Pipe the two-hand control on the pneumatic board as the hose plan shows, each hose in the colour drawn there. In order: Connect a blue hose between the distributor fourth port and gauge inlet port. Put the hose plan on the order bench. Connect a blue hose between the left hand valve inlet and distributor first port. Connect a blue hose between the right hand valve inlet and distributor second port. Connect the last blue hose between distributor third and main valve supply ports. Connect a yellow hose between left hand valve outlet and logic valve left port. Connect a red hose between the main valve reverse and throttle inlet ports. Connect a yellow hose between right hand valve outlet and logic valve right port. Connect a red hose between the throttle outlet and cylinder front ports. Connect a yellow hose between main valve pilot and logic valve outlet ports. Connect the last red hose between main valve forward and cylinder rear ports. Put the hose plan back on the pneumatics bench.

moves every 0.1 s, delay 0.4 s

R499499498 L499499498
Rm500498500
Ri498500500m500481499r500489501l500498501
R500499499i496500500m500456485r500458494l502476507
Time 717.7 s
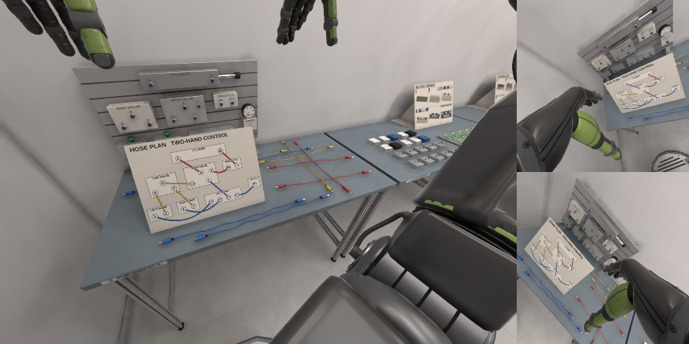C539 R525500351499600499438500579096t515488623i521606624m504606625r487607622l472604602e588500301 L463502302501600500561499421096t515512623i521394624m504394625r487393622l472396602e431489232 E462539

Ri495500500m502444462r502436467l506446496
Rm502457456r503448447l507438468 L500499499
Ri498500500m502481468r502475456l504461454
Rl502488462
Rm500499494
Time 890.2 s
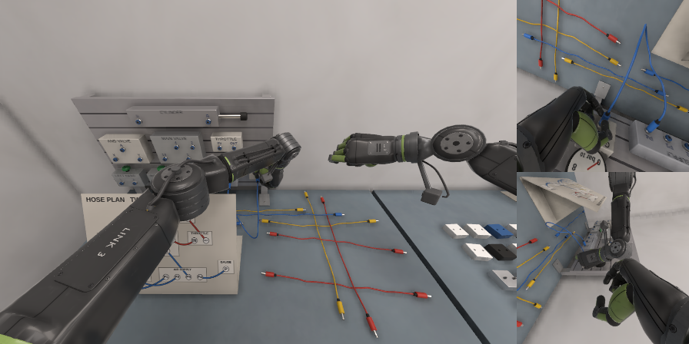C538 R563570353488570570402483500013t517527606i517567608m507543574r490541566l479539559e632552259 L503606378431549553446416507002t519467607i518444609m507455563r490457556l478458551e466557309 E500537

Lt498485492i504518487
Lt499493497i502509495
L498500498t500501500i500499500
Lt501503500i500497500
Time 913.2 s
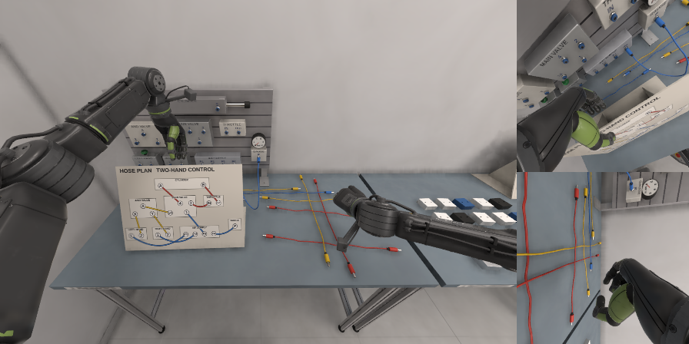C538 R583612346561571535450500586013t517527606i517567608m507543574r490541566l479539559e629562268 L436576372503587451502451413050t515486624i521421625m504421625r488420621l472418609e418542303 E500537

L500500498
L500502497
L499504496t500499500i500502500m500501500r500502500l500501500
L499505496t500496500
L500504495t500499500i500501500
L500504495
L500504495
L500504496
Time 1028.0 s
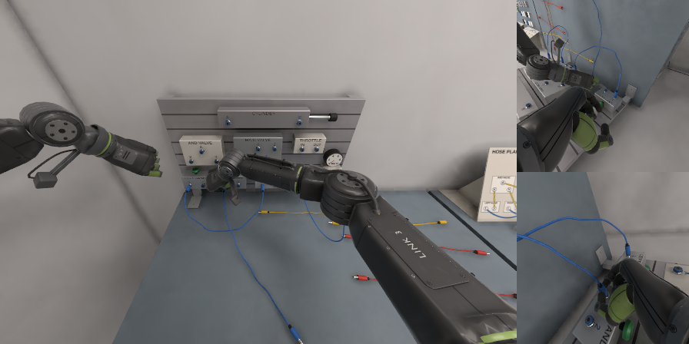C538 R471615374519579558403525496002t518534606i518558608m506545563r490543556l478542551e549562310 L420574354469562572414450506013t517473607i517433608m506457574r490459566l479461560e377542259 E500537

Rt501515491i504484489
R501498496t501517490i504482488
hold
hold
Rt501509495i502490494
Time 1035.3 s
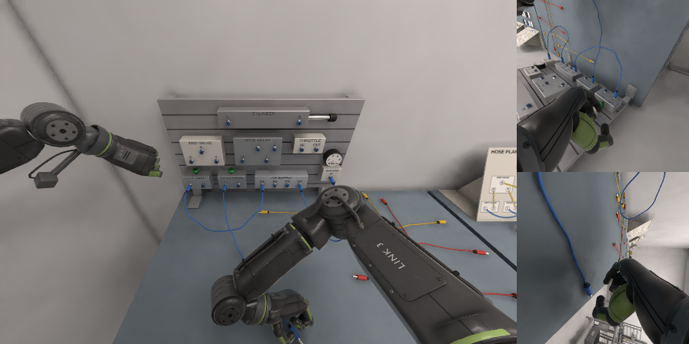C538 R529641273547572448575500566013t517527606i517567608m506544574r490540566l478539559e549573309 L420575354469562572414450506013t517473607i517433608m506457574r490459566l479461560e377542260 E500537

hold
hold
R500501500
R499502501499501501500
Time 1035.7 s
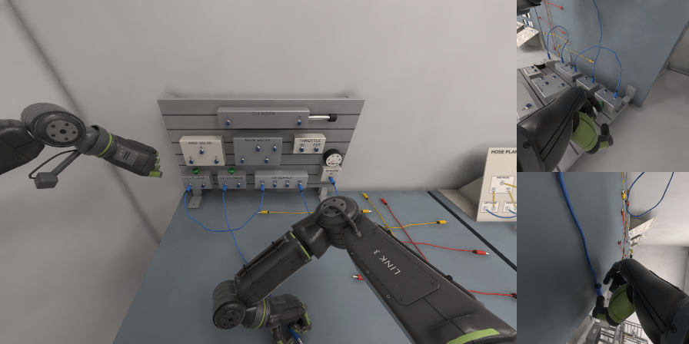C538 R529645272546572448575499566013t518527606i517567608m506544574r490540566l478539559e549578307 L420575354469562572414450506013t517473607i517433608m506457574r490459566l479461560e377542260 E500537

R499502501
R500502500500500500500
R501503499
R501503499
R501502499
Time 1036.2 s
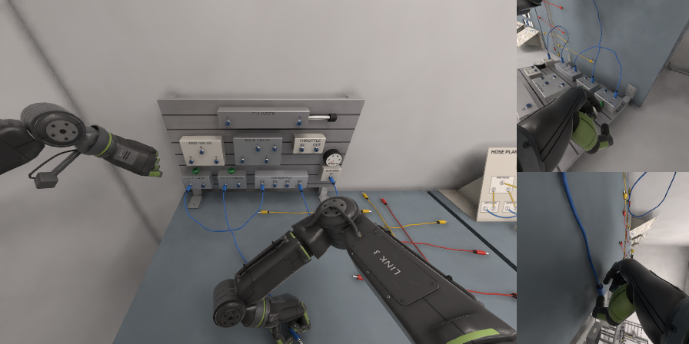C538 R529646273545571447576501565013t517527606i517567608m506544574r490540566l478539559e549578307 L420575354469562572414450506013t517473607i517433608m506457574r490459566l479461560e377542260 E500537

R501502499
R501499499
hold
hold
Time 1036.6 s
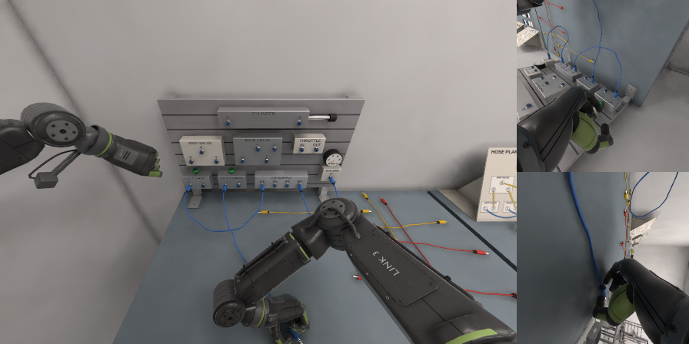C538 R529648273546571447576500566013t517527606i517567608m506544574r490540566l478539559e549579307 L420575354469562572414450506013t517473607i517433608m506457574r490459566l479461560e377542260 E500537

hold
hold
hold
Rt500505500i500495500
hold
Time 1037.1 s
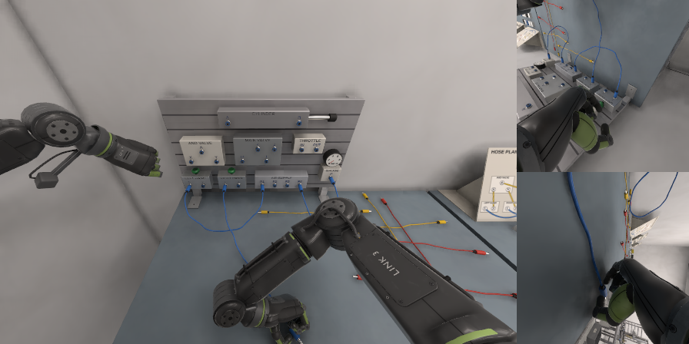C538 R529647273546571447576500565013t517527606i517567608m506544574r490540566l478539559e549579307 L420575354469562572414450506013t517473607i517433608m506457574r490459566l479461560e377542260 E500537

hold
Ri500495500
Ri500495500
R501500499t500497500
Rt500496500i500495500
Ri500495500
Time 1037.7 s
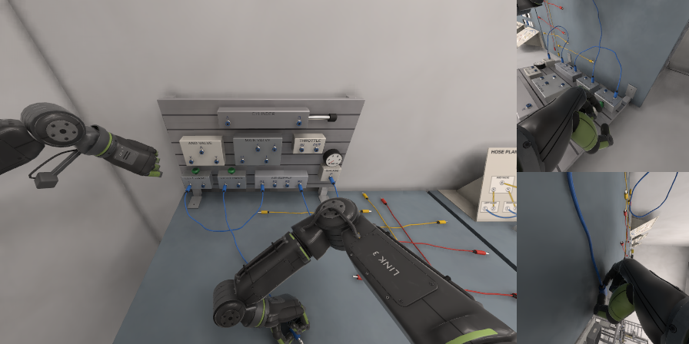C538 R529647273546571447576500565006t517532606i518563608m506544574r490540566l478539559e549579307 L420575354469562572414450506013t517473607i517433608m506457574r490459566l479461560e377542260 E500537

hold
Ri500495500
Ri500495500
R500501498t500501499i500499499
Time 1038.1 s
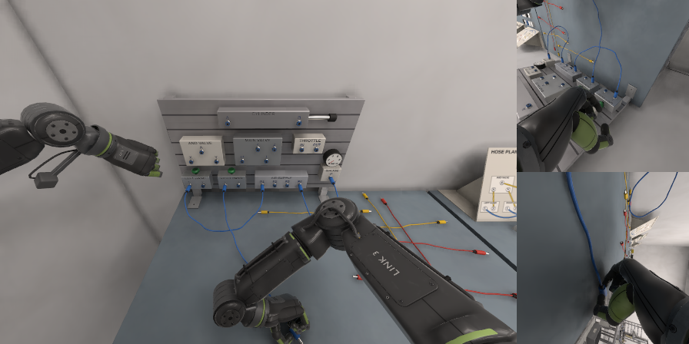C538 R529647273546571447576500565006t517529606i518558608m506544574r490540566l478539559e549579307 L420575354469562572414450506013t517473607i517433608m506457574r490459566l479461560e377542260 E500537

Rt501505499i501497498m500500498r500500499l501500499
R501498499t501508497i501495496m500500497r500500497l501500497
R501494499t501509497i502492496
R501491499t500506497i501492496m500500497r500500497
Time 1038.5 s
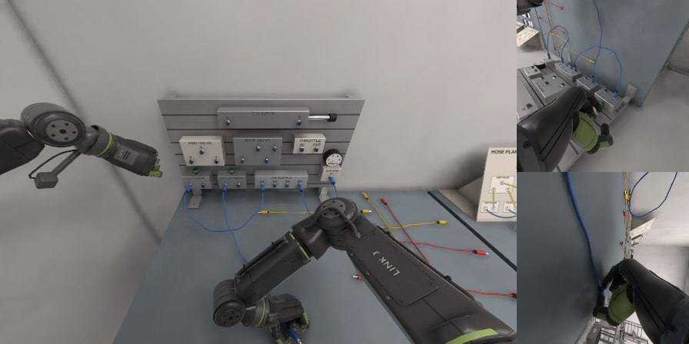C538 R529647273546571447576500565006t517528606i519554608m506544574r490540566l478539559e549578307 L420575354469562572414450506013t517473607i517433608m506457574r490459566l479461560e377542260 E500537

R501491499t499502498i501494497m500500497r500500497l501501498
R501493499t499500498i500495497m500500497l501501498
R501496499m500500497r500500497l500501498
R501498499m500500497r500501497l500500498
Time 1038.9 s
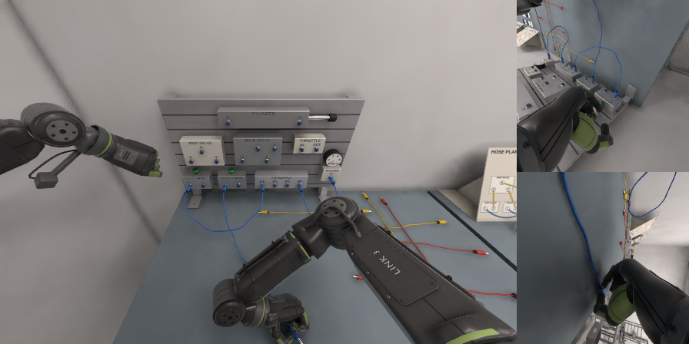C538 R529646273546571447576500566003t518532607i519556608m506544572r490540563l479539557e549578307 L420575354469562572414450506013t517473607i517433608m506457574r490459566l479461560e377542260 E500537

Rm500500497l500500498
hold
R502499501500499500500m500501497r500501498l500501499
R503498505500496500500e497492502
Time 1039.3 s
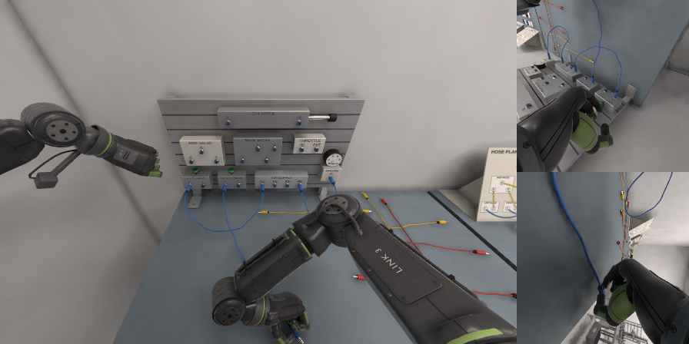C538 R529644273546571447576500565004t518531606i519555608m506544568r490540560l479540554e550577308 L420575354469562572414450506013t517473607i517433608m506457574r490459566l479461560e377542260 E500537

R505496509500493500500
R506495513500490500500r499502499l500501499
R508495516501488500500
R509495518501487500500
R509494519500487500500
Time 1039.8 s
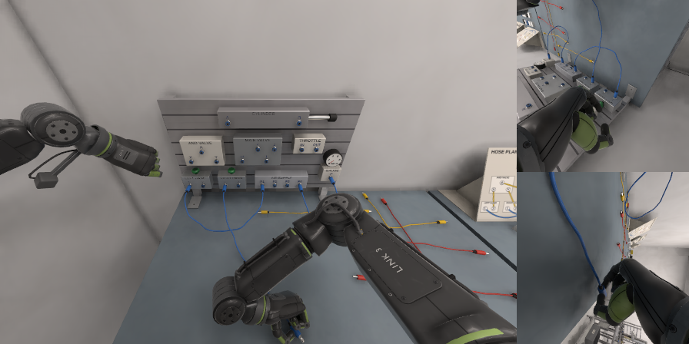C538 R529643274547571448574500567004t518531606i519555608m507545564r490541557l479541552e549575308 L420574354469562572414450506013t517473607i517433608m506457574r490459566l479461560e377542260 E500537

R509494519500486500500
R509495518500486500500
R509495518500486500500
R509494518501486500500
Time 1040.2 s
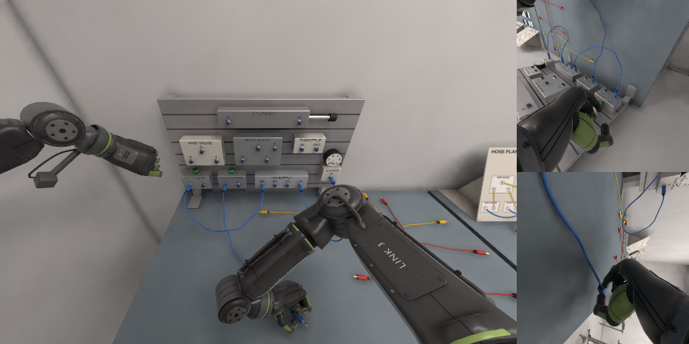C538 R532641281555571457562500579004t517531606i519555608m507545563r490543556l478542551e550570309 L420574354469562572414450506013t517473607i517433608m506457574r490459566l479461560e377542260 E500537

R508494518501486500500
R507494517500486500500
R504493517499486500500
R502493517500486501500
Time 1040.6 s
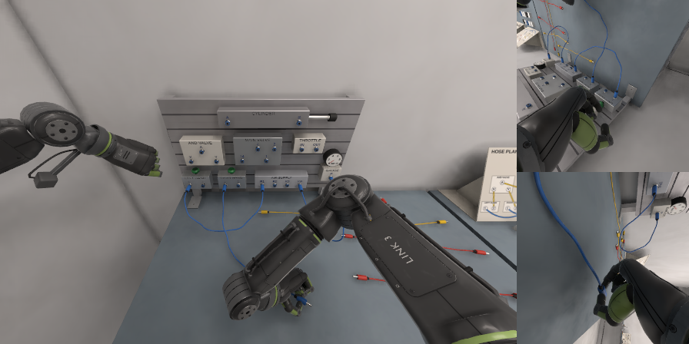C538 R536639290563571469544501590004t517531606i519555608m507545563r489543556l478542551e552564310 L420574354469562572414450506013t517473607i517433608m506457574r490459566l479461560e377542260 E500537

R502493516500486501500
R503493516500486500500
R503493516499486500500
R503493517499486500500e512488500
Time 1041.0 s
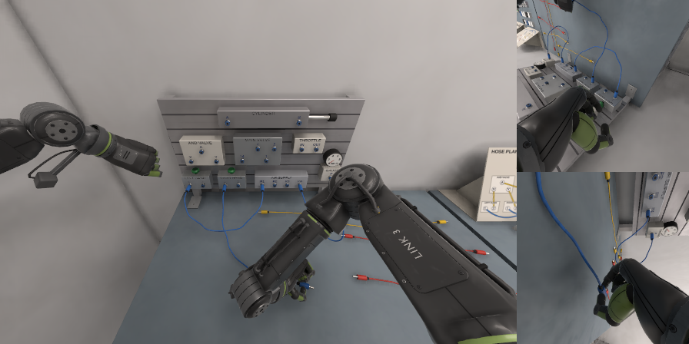C538 R539637299568571482525501597004t517531606i519555608m507545563r489543556l478542551e554558311 L420574354469562572414450506013t517473607i517433608m506457574r490459566l479461560e377542260 E500537

R503493517499486500500
R503493517500486500500t500502499
R503493516500486501500e514487498
R502493515499486501500e520492498
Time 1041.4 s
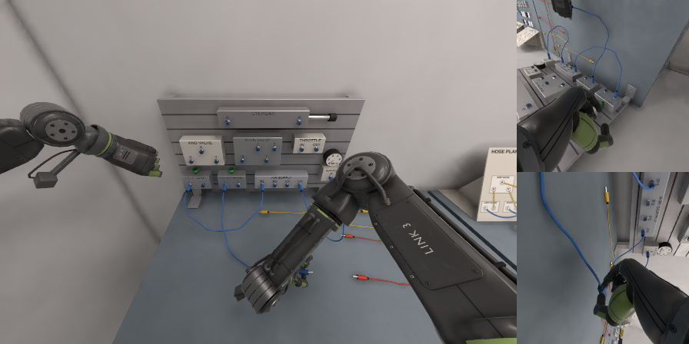C538 R539635306570571494507501600004t517531606i519555608m507545563r489543556l478542551e557551311 L420574354469562572414450506013t517473607i517433608m506457574r490459566l479461560e377542260 E500537

R502493515499486500500e524496498
R500492515499486500500e523498497
R498492515499486500500t499502498
R497492514500486500500t499503497i501495497
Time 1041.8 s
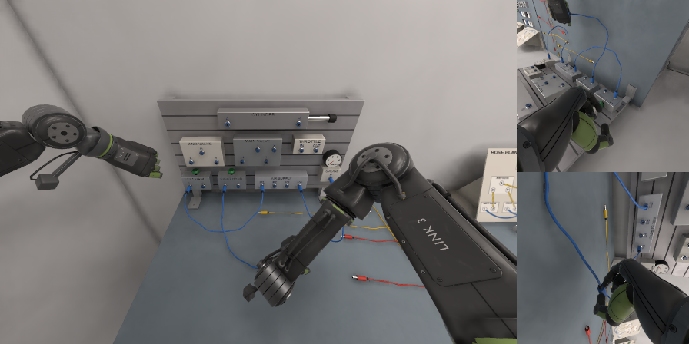C538 R540632315570571510483503599004t518531606i519555608m507545563r489543556l478542551e562546310 L420575354469562572414450506013t517473607i517433608m506457574r490459566l479461560e377542259 E500537

R496492513500487500500t499502498i501495498e514492496
R496492513499487499500i501496498e521498495
R497492513499486499500e524500494
R497492513499486500500t500502498i501495497e525501494
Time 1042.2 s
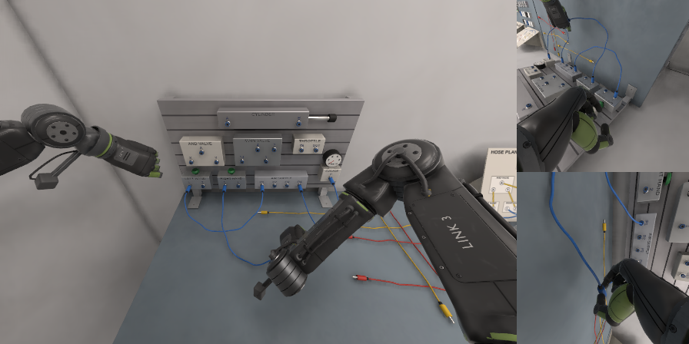C538 R540629322566571523463505593004t518531607i519555608m507545563r489543556l478542551e571544309 L420575354469562572414450506013t517473607i517433608m506457574r490459566l479461560e377542259 E500537

R497492513499486500500t500501499e526501493
R497493513499487500500t500502498e525503492
R497493511499488500500t500503498i501494497e524505492
R498492509500490500500i501495497m500500499r500500499e520505493
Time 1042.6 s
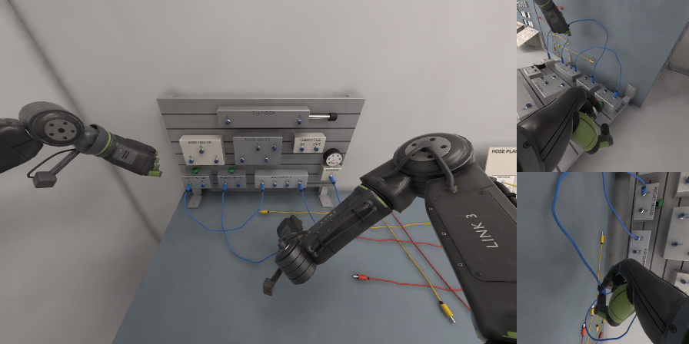C538 R537625329562571535445507583004t517531606i519556608m507545563r489543556l478542551e579541307 L420574354469562572414450506013t517473607i517433608m506457574r490459566l479461560e377542260 E500537

R499495506500492500500i501494497e515505494
R500498504t500501499i501495498
R500498501500498501500
Rm500500501
